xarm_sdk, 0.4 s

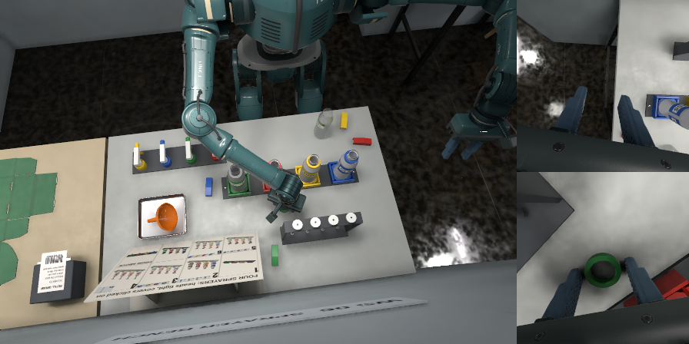R 515 -63 12, 0 0 -100, -50 -87 0, 55. L 496 384 274, 30 -5 -95, -17 -99 0, 40. Base. Camera 749 -167 1021, -34 3 -94, 13 99 -1
right.set_servo_cartesian([515.3, -62.7, 12.1, 179.9, 0.1, -29.7])
right.set_gripper_position(425)
left.set_servo_cartesian([496.3, 384.1, 274.4, 180.0, -17.8, -9.9])
left.set_gripper_position(311)
base.move(0.0, 0.0, 0.0)

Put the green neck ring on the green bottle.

right.set_servo_cartesian([515.3, -62.7, 12.2, 180.0, -0.2, -29.7])
right.set_gripper_position(375)
base.move(-0.2, -0.3, 0.0)
